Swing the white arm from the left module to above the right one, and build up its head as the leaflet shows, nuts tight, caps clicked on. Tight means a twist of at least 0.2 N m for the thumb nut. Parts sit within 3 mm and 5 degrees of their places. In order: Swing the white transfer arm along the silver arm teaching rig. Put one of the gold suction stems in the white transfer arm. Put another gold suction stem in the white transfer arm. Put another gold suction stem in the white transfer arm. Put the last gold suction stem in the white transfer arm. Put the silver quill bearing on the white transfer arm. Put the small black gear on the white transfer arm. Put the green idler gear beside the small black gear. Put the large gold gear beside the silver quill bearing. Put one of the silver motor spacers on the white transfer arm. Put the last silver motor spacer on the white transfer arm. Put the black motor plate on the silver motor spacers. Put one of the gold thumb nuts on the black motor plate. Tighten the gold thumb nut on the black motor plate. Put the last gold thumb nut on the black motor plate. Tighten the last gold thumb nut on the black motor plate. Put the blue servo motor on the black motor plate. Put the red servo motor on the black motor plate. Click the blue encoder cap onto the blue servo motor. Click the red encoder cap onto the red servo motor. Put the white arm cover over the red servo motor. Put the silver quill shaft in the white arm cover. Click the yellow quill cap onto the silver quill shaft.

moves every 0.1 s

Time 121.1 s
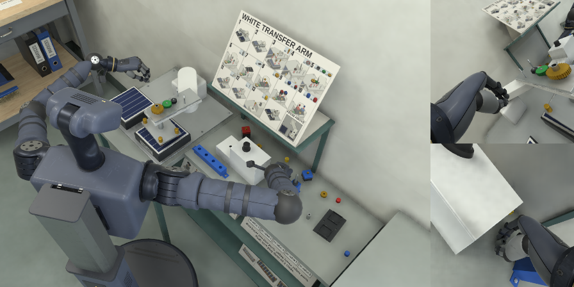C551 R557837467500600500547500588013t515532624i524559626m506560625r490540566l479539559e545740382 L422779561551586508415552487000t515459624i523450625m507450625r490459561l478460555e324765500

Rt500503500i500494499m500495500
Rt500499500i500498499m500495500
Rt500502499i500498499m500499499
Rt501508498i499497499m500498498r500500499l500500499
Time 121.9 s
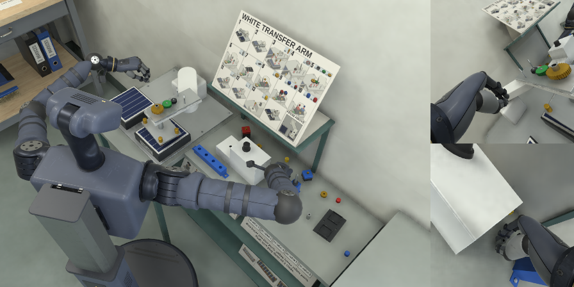C551 R557836467500600500547500588006t516535624i524555626m507557625r490540563l479539556e545739381 L422779561551586508415552487000t515459624i523450625m507450625r490459561l478460555e324765500

R499469496500496500500l501501498
R498456491500493500500r500500497l500500498
R494451487500490500500
R486450489500487500500t501510497r500500497l500500498e487469477
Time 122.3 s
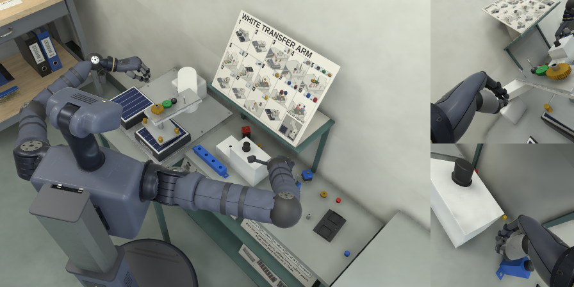C551 R556820464500600500538500593006t515534624i524554625m507557625r491540559l479540554e541729373 L422779561551586508415552487000t515459624i523450625m507450625r490459561l478460555e324765500

R478452494500485500500t501511496m499495498l500501498e487474480
R469459502500484500500t501512496i498494498m499494498r499501498
R460468510500485501500t501513496l500501499
R455476518500486501500t501512496i498493497r500501499l500501499
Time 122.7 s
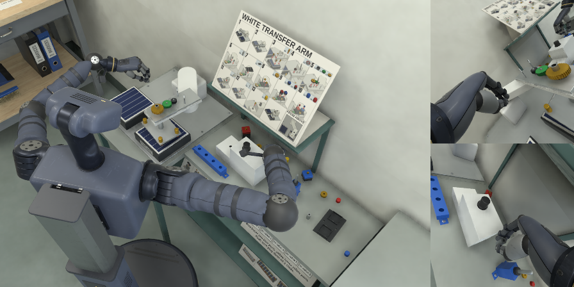C551 R543802464501600500517500599005t515535624i524555626m506556625r490541557l479541552e537721367 L422779560551586508415552487000t515459624i523450625m507450625r490459561l478460555e324765500

R455483524500486501500m500494497r500502499
R455489528500487500500t501510497i499494498m500495498
R456492530500488500500t501508498i499495499m500496498
R456494532500489501500
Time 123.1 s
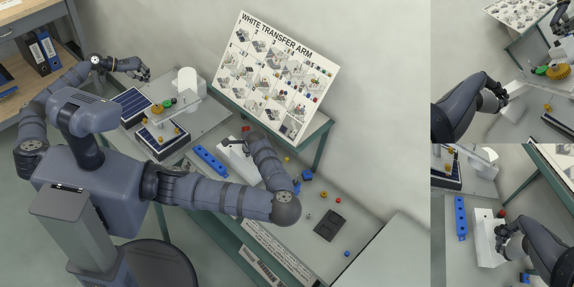C551 R524796476501600500497500600005t515535624i524555626m506556625r490542556l478541551e542729376 L422779560551586508415552487000t515459624i523450625m507450625r490459561l478460555e324765500

R456494532500490501500i498495498r500501499
R456494532500492500500
R456493531500493500500
R455490530501494500500
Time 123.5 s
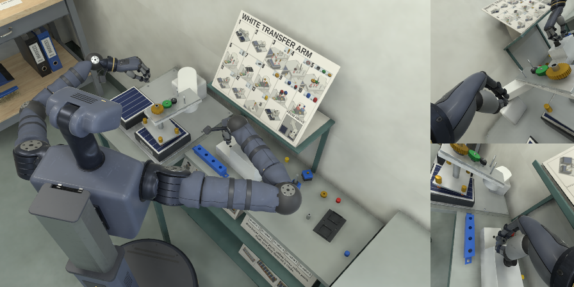C551 R505794490500600500484500599006t515535624i524555625m506556625r490543556l478541551e547747395 L422779561551586508415552487000t515459624i523450625m507450625r490459561l478460555e324765500

R456488530501496500500
R457485530500497500500e490527560
R458484530500497500500
R459481532500496500500
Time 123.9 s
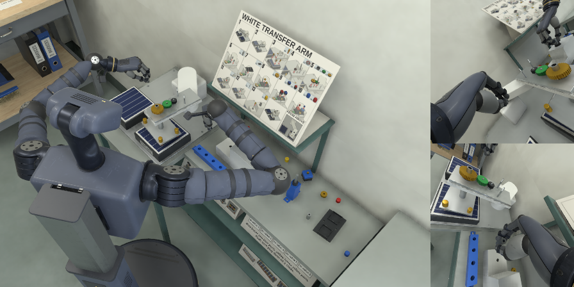C551 R487788503500600500479500598006t515535624i524555625m506556625r490543556l478541551e543760420 L422780561551586508415552487000t515459624i523450625m507450625r490459561l478460555e324765500

R461479533500497500500
R465477535501497499500
R468477537501497500500
R471478540500497500500
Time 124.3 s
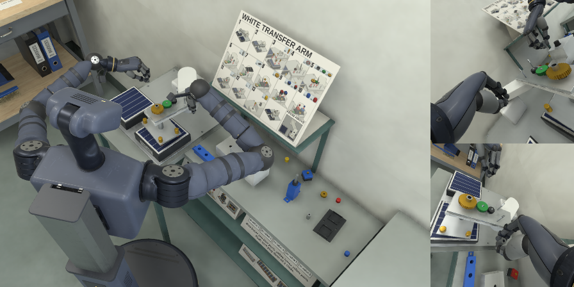C551 R472778519500600500474500597006t515535624i524555625m506556625r490543556l478541551e533761444 L422779561551586508415552487000t515459624i523450625m507450625r490459561l478460555e324765500

R473479542500496500500
R474482544501496500500t500509497
R475486544501496500500t500511496i499494498
R477493542501496500500t500512496m500495498
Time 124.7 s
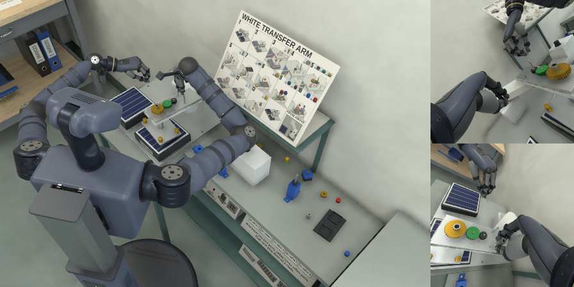C551 R461771537500600499468501595006t515535624i524555625m506556625r490543556l478541551e519757462 L422779561551586508415552487000t515459624i523450625m507450625r490459561l478460555e324765500

R481501536501497500500t500513496i499493498
R489508522i498493497m500494497
R497510508t501512496
R501507501t501510497i498494498m500495498
